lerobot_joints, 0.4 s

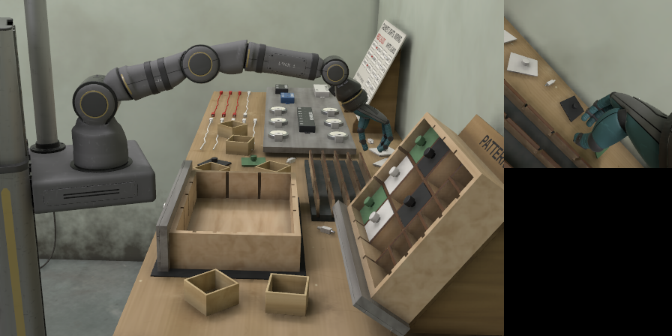R joints 14 63 -9 35 8 45 0, 698 -193 118, 0 0 -100, 94 -34 0, 22, tips 12 22 104, 17 57 105, 3 57 105. Torso joints 530. Base. Camera -85 -1601 593, 30 90 -32, 95 -31 1
{"j1.pos": 14.4, "j2.pos": 63.4, "j3.pos": -9.4, "j4.pos": 35.3, "j5.pos": 8.3, "j6.pos": 44.8, "j7.pos": 0.1, "grip.pos": 27, "thumb_x.pos": 12.3, "thumb_y.pos": 22.0, "thumb_z.pos": 104.2, "index_x.pos": 17.5, "index_y.pos": 56.6, "index_z.pos": 105.0, "middle_x.pos": 3.4, "middle_y.pos": 56.5, "middle_z.pos": 105.2, "t1.pos": 530.0, "forward.pos": 0.0, "left.pos": 0.0, "turn_left.pos": 0.0}

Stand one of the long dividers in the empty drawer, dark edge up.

{"j1.pos": 14.2, "j2.pos": 63.1, "j3.pos": -9.2, "j4.pos": 39.0, "j5.pos": 8.4, "j6.pos": 41.5, "j7.pos": -0.2, "grip.pos": 15, "thumb_x.pos": 13.5, "thumb_y.pos": 30.1, "thumb_z.pos": 102.0, "index_x.pos": 17.5, "index_y.pos": 52.0, "index_z.pos": 103.9, "middle_x.pos": 3.4, "middle_y.pos": 52.3, "middle_z.pos": 104.1, "t1.pos": 530.0, "forward.pos": 0.0, "left.pos": 0.0, "turn_left.pos": 0.0}
